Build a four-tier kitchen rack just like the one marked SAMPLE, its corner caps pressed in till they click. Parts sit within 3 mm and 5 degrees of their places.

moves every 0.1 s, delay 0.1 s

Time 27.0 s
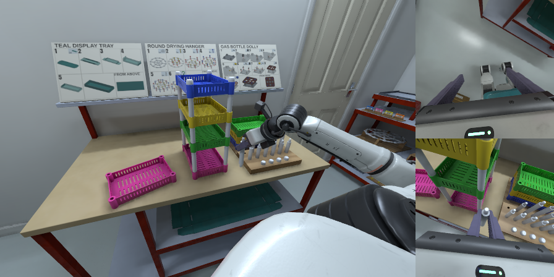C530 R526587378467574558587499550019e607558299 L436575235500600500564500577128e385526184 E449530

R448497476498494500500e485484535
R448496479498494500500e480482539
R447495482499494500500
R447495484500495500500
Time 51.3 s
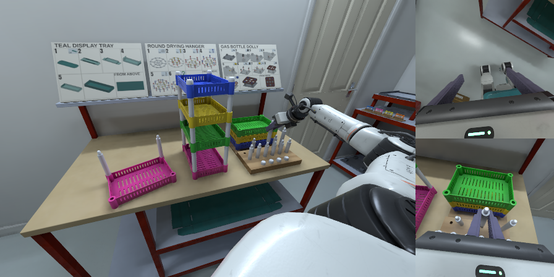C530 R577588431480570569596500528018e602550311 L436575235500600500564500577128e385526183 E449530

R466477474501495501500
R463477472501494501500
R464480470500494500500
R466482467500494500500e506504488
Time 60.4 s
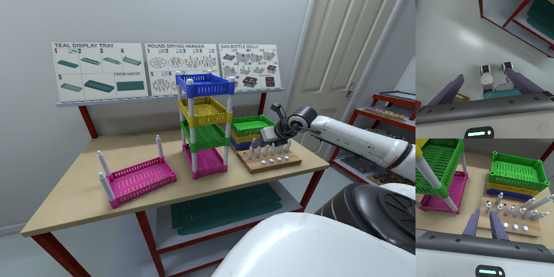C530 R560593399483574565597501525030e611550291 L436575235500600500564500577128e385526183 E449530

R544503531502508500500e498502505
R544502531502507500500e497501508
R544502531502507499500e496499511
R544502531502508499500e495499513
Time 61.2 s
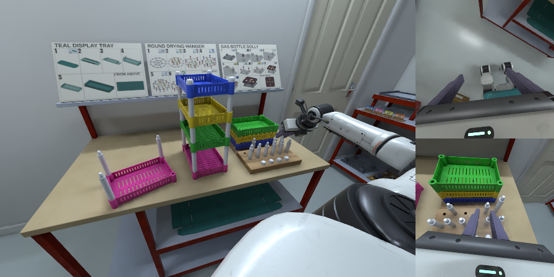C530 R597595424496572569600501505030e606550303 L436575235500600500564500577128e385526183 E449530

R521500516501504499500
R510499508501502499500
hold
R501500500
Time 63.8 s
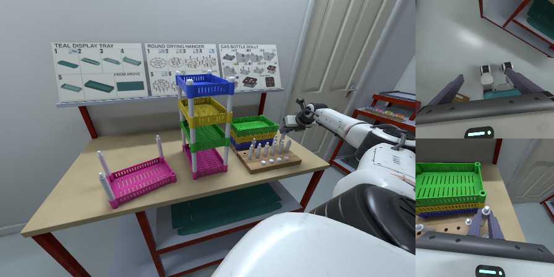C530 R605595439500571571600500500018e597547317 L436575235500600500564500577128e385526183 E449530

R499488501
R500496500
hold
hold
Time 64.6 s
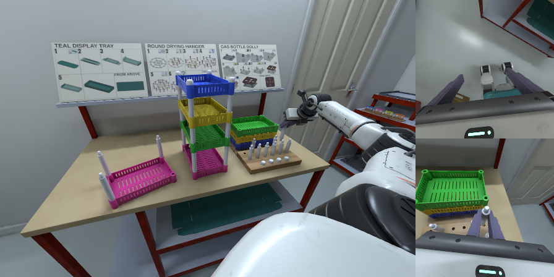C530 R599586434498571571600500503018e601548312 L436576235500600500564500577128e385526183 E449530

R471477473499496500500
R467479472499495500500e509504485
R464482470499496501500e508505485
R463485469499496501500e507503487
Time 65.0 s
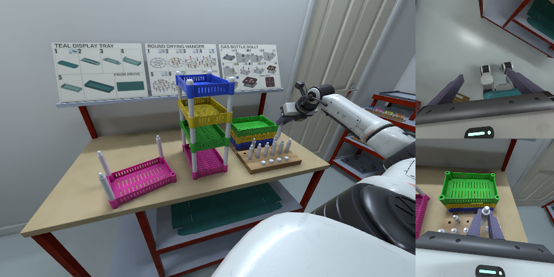C530 R585576421494571570600500508018e606550304 L436575235500600500564500577128e385526183 E449530

R461488467498495500500e506502488
R459491466498494500500e505500490
R457493466498494501500e503501493
R456495464498494501500e503502493
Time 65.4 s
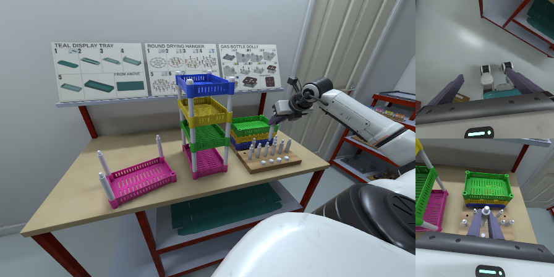C530 R568571407489572569599500516018e608550299 L436575235500600500564500577128e385526184 E449530

R456496464498494500500e501500497
R456498465498495500500e500499500
R454498466498495500500e499498504
R453499467498494500500e496497510
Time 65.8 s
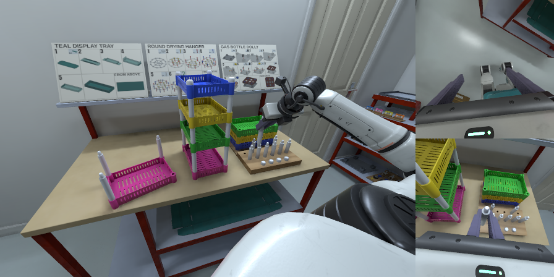C530 R546570390484573567597499524018e609550298 L436576235500600500564500577128e385526183 E449530

R453499469498494500500e494496514
R453500470498495500500e491496519
R452499472498495500500
R451499473498495500500
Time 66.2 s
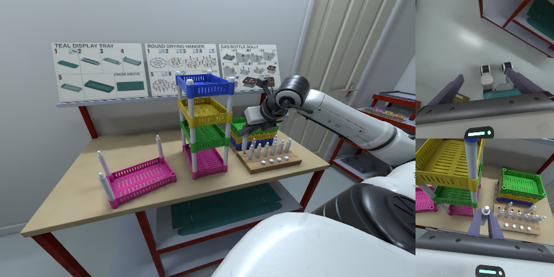C530 R528569379480574564595500530018e605548306 L436575235500600500564500577128e385526183 E449530

R449500475499495500500
R448501477499495500500
R449502478499495500500
R449502479500495501500
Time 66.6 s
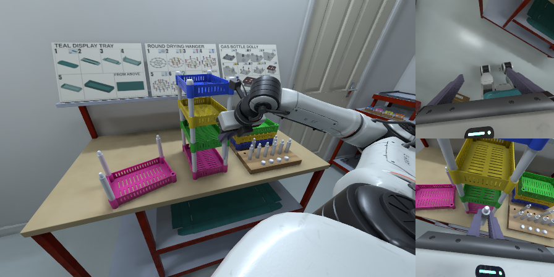C530 R506569368476575562593500537018e593541322 L436575235500600500564500577128e385526183 E449530

R448504482501495501500
R447505487501495501500
R447506494501495501500
R448508502501495501500e457491521
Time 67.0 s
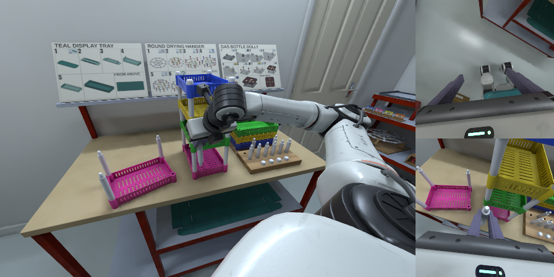C530 R480572363471574560590500544018e574537336 L436575235500600500564500577128e385526183 E449530

R451512512502495501500e463495516
R455515523503496502500
R461523530502496502500
R467528533502497502500
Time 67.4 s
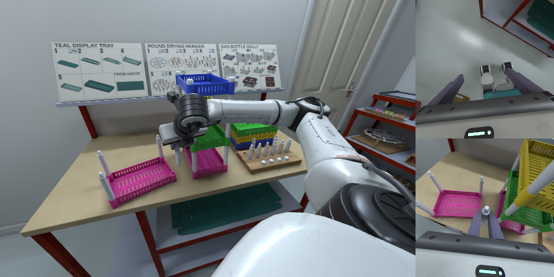C530 R462579371467572561588500548018e559537342 L436575235500600500564500577128e385526183 E449530

R477532526502498502500
R487533516
R496528508501499500500
R500520504
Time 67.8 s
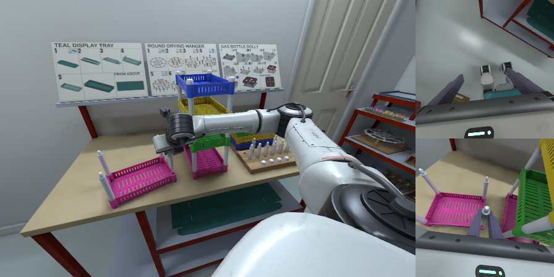C530 R455593379465571561587500550018e554541343 L436575235500600500564500577128e385526183 E449530

R501510501
hold
hold
hold
hold
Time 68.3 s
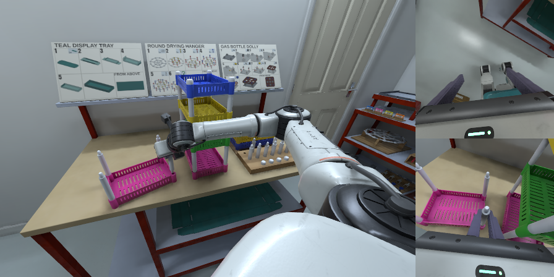C530 R455595379465571561587500550018e554542343 L436575235500600500564500577128e385526183 E449530

R501502500
R502504500
R501506500
R500507500
R500509500e500500500
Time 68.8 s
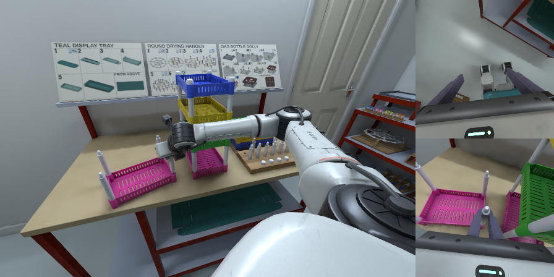C530 R456597379465571561587500550018e554543343 L436575235500600500564500577128e385526183 E449530

R500509500e500500500
R500507500
R500506500
R500504500
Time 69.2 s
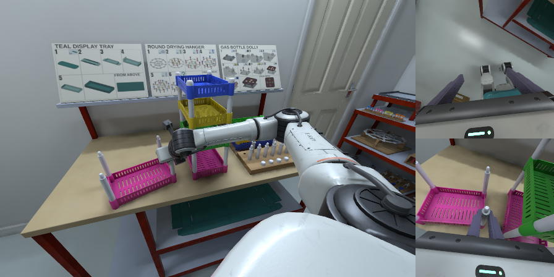C530 R456601379465571561587500550018e554544343 L436576235500600500564500577128e385527183 E449530

R500502500500500500514
R500501500500500500512
hold
hold
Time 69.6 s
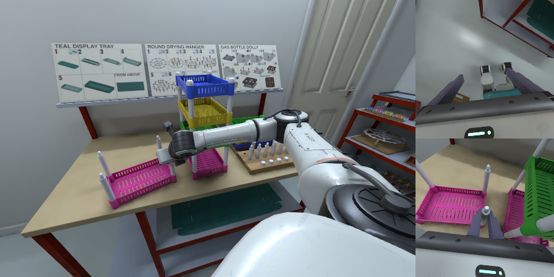C530 R456602379465571561587500550018e554545343 L436576235500600500564500577128e385527183 E449530

hold
hold
hold
hold
R505492493
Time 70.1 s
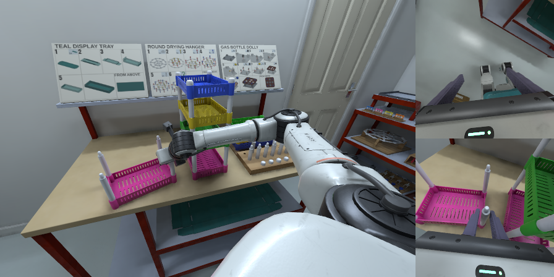C530 R456602379465571561587500550030e554545343 L436576235500600500564500577128e385527183 E449530

R510483485
R513477480
R517475477
R525475474499499499500
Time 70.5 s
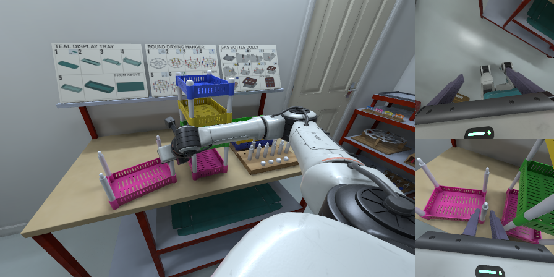C530 R461593371464571561586500550030e560542342 L436576235500600500564500577128e385527183 E449530

R534477474497498499500
R543481481497498498500
R549486491497498497500
R552491502496498498500
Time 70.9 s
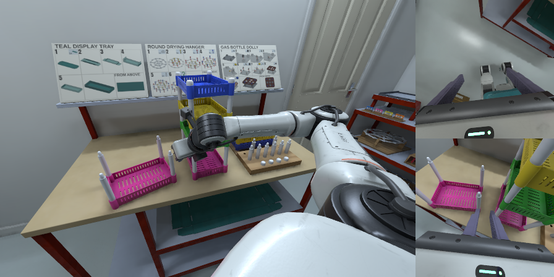C530 R479584363464574558585500553030e578540334 L436576235500600500564500577128e385527183 E449530

R554495509497499498500e554505460
R554498513498499499500e549510456 Le501502502
R553500515e543510453
R552501518500501500500e536509454
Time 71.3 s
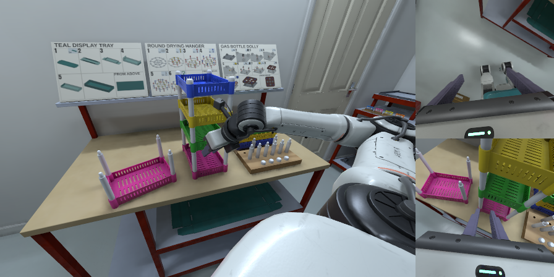C530 R506582369464576555584501554030e599542315 L436575235500600500564500577128e385526184 E449530

R552503520e529508456
R551503523501502500500e521507461
R549504526502502501500e516505465
R546504531503503501500e511505474
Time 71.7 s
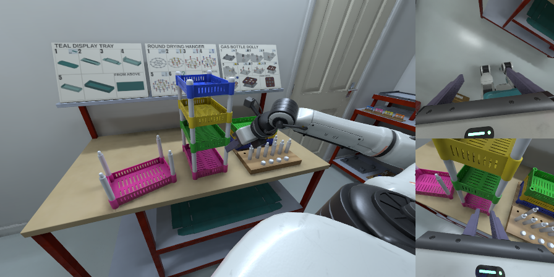C530 R528584379465574557585501552030e610547297 L436576235500600500564500577128e385527184 E449530

R541504537503503501500e506503486
R532505543503504501500e498502504
R523504550503505501500e493500517
R515504554503505502500
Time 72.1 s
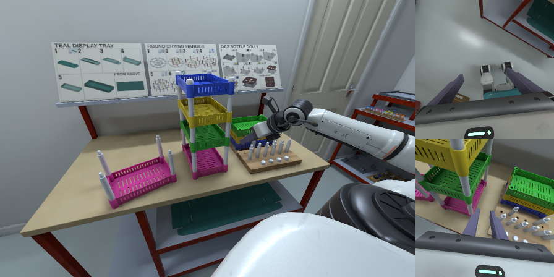C530 R540585396466571561588500548030e610547297 L436575235500600500564500577128e385526184 E449530

R510504556504505502500
R505505556504505501500
R501504556504506501500
R497505555504507501500
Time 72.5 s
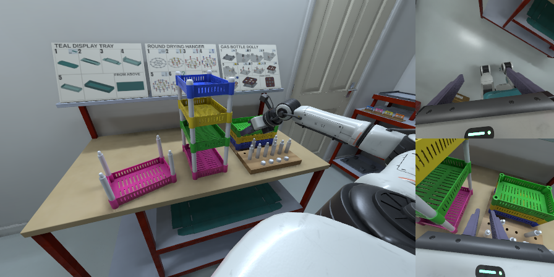C530 R543588421469567567591501541030e602544311 L436576235500600500564500577128e385527183 E449530

R493506554504507501500
R490506553504508501500
R489507549504508501500
R489506539504507500500
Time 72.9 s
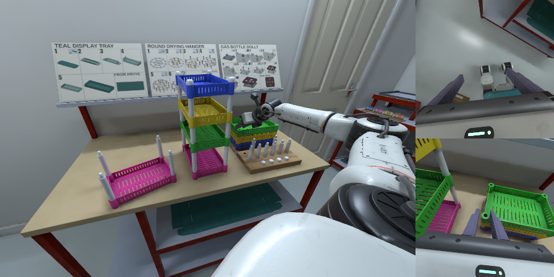C530 R541591444476564573595501531030e589542326 L436576235500600500564500577128e385527183 E449530

R490503528503505500500
R494501514502503500500
R497500504
hold
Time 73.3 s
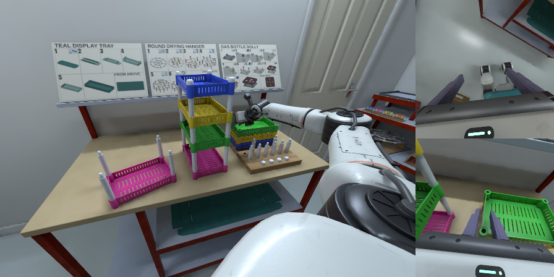C530 R538591451480562576596500526030e582541331 L436576235500600500564500577128e385527184 E449530

R498500500
hold
hold
R499500500
hold
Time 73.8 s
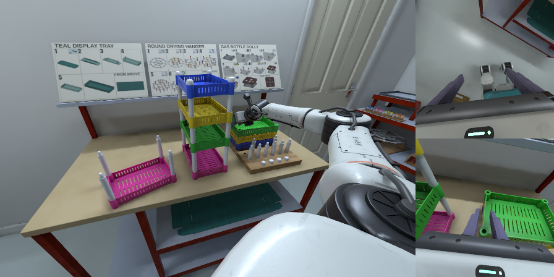C530 R538591451479561576596500526030e582541331 L436576235500600500564500577128e385527184 E449530

hold
hold
R498508510
R495515520
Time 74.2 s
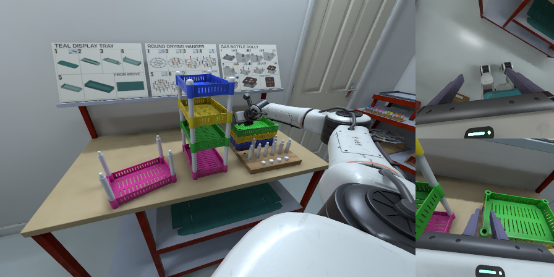C530 R537593453479561576596500526030e580541333 L436576235500600500564500577128e385527184 E449530

R494518523
R496516520
R497513517
R497510514
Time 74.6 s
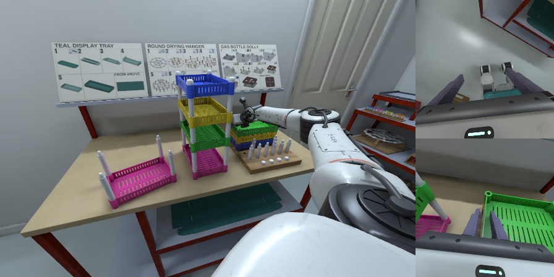C530 R535600462479562576596500527030e568543339 L436576235500600500564500577128e385527184 E449530

R498506508
hold
hold
R500500500500500500470
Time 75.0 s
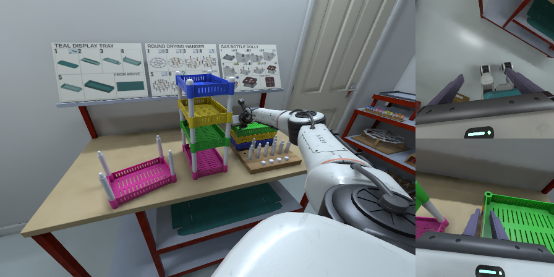C530 R535601464479561576596500526030e564545340 L436576235500600500564500577128e385527184 E449530

hold
hold
hold
hold
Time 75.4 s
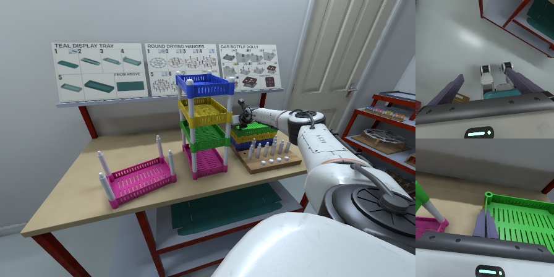C530 R535601464479561576596500526003e564545340 L436576235500600500564500577128e385527184 E449530

hold
R500498500
R500489500
R500479499
R500473499500500500500
R500473499
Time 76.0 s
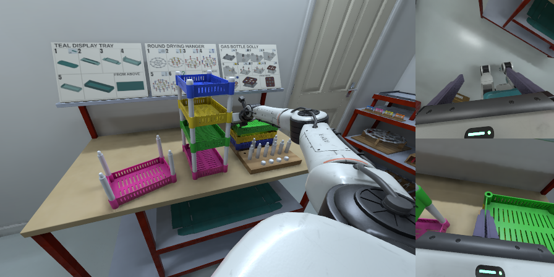C530 R535595463479562576597500526003e566542340 L436576235500600500564500577128e385527183 E449530

R501483499
R500494500
hold
hold
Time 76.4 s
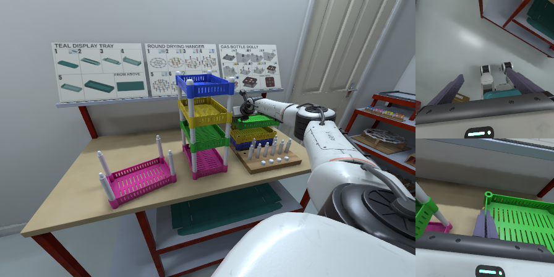C530 R535590463479562576596501526003e567541339 L436575235500600500564500577128e385527183 E449530

R503498489499499499500
R508496476498498498500
R513493463498497498500
R514493453497496499500
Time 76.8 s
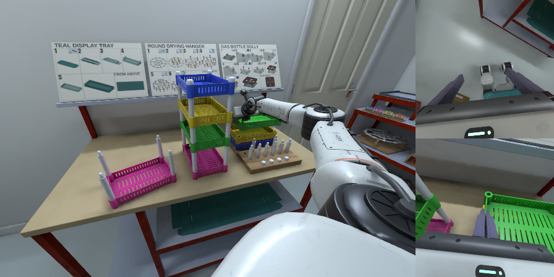C530 R537589456479563574596500528003e579540333 L436576235500600500564500577128e385527183 E449530

R515492448496496499500e544508467
R513492447495496498500e538512467 Le500500500
R511492446495497498500
R508493446495498498500
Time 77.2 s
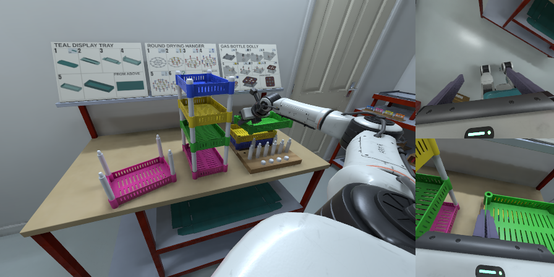C530 R543585434476567570595500532003e596545319 L436575235500600500564500577128e385526183 E449530

R507493445494499498500
R504493445494500498500
R501494445494502498500e514507477
R498495445493502497500e512507479
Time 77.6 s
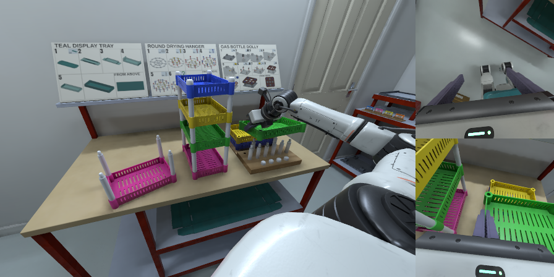C530 R545582410478573565595500532003e605548306 L436575235500600500564500577128e385527184 E449530

R495496445493502497500e509504483
R492497445493502498500e506502487
R488498447492502498500
R483499449492502497500
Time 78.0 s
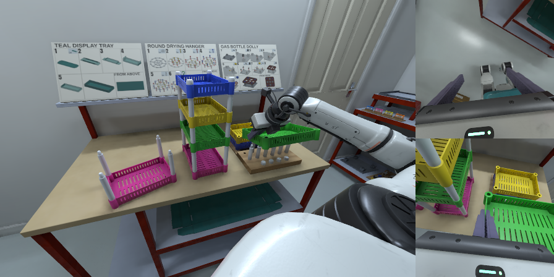C530 R542580386483579558596500527003e608549300 L436575235500600500564500577128e385526184 E449530

R476500451492500497500
R468501453492498497500e492495518
R461503461492497497500e485492530
R456504469493495497500e477488538
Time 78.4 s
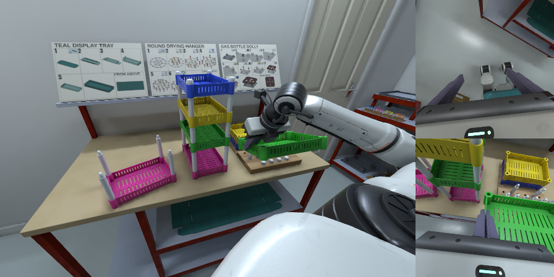C530 R531580366486586550596500527003e604546307 L436575235500600500564500577128e385526184 E449530

R451506474494494498500e472488541
R450506477496494498500
R450508478497494498500
R451509478498494499500
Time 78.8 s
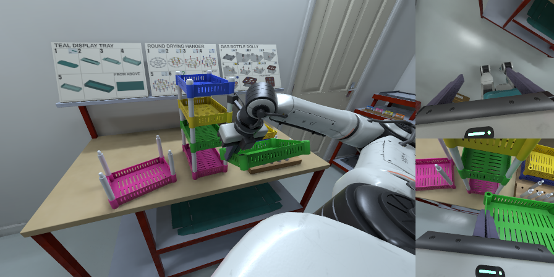C530 R509583355485590541594499534003e590540325 L436575235500600500564500577128e385526184 E449530

R452510477498495499500
R452510476499496500500
R452510476500497500500e447490526
R452509477500498500500
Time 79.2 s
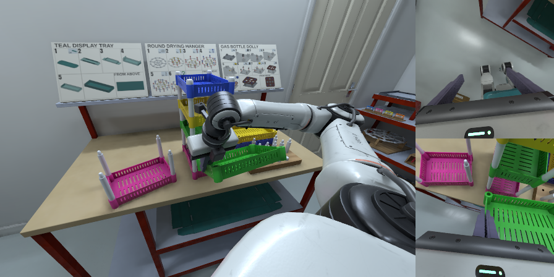C530 R488587345483591538592500540003e568537339 L436575235500600500564500577128e385526184 E449530

R452507478
R452507479501499500500
R451504481
R450501481502499501500
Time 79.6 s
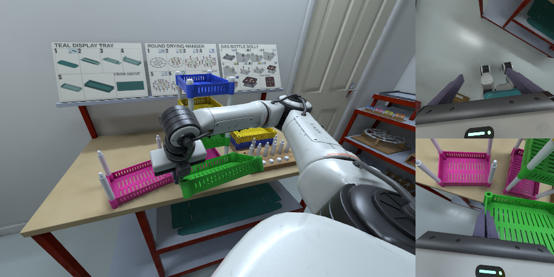C530 R464591335483591539591499541003e541534345 L436575235500600500564500577128e385526184 E449530

R449498482
R449494484503500502500e445491491
R448489488504502502500
R448485492505503503500
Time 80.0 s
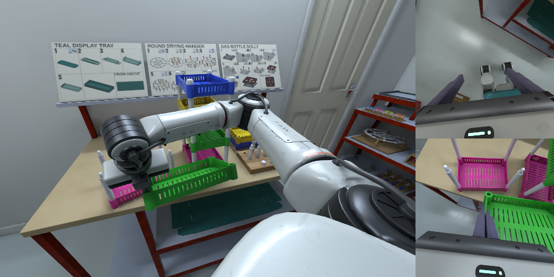C530 R444589329482589542591499541003e516531341 L436575235500600500564500577128e385526184 E449530

R448482499506501503500
R450479507508499503500
R456477515508497504500
R463477522508496504500
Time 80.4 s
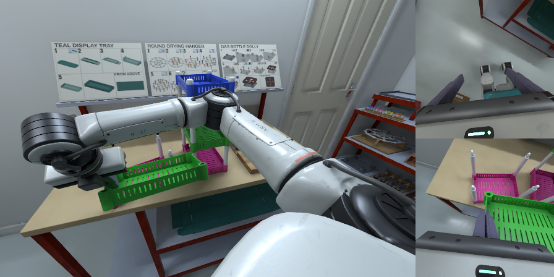C530 R422582329479584550592499539003e499528333 L436575235500600500564500577128e385526184 E449530

R467479530509494504500
R468481536509493505500
R468482540510493505500
R469483543510494505500
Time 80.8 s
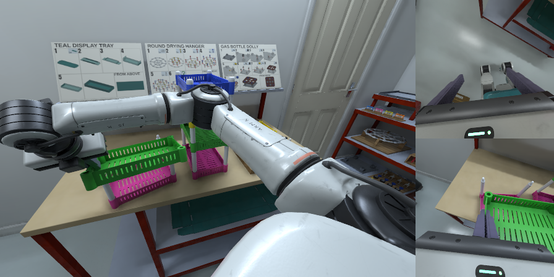C530 R407573342469576558588500547003e497526331 L436575235500600500564500577128e385526184 E449530

R470489544510495506500
R472499542510495506500
R479512532508496504500
R487521521505497503500e498511501
